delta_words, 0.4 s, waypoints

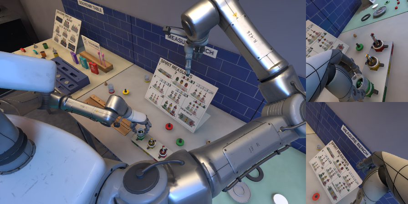R 144 391 589, 0 100 0, 35 0 93, 104, tips 9 -10 133, 25 112 135, 7 113 135, -11 113 131. L -62 806 563, -1 100 1, -99 -1 -10, 33, tips 15 -26 134, 26 -75 136, 6 -75 135, -11 -45 61. Base. Camera 892, 0 72 70, 100 -1 0

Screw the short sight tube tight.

R right 1 away 1 tipaway 0t500500500 L left 1 down 1 away 2 cw 44 close 15t502476493i498513497m500510497r500498499 B500500500
